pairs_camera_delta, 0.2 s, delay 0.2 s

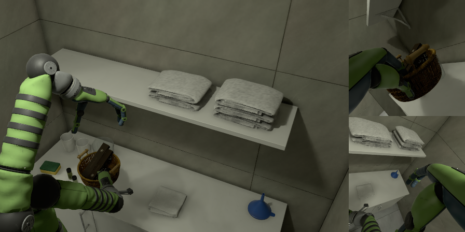R -232 28 1025, 0 78 62, 94 -21 27, 118, tips 15 -28 141, 23 110 144, 6 110 144. L -320 311 1551, -25 33 91, 37 90 -22, 3, tips 13 -32 146, 22 -49 143, 5 -51 144. Camera 1414, 0 -78 -62

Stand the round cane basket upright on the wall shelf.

R: position x=-1 y=+0 z=+0 rotation rx=+0.0 ry=+0.1 rz=-0.1 | L: position x=-25 y=-73 z=-92 rotation rx=+0.9 ry=+0.3 rz=+0.8 grip=-3 thumb thumb_x=+6 thumb_y=-31 thumb_z=-4 index index_x=-3 index_y=+17 index_z=-9 middle middle_x=+0 middle_y=+11 middle_z=-6
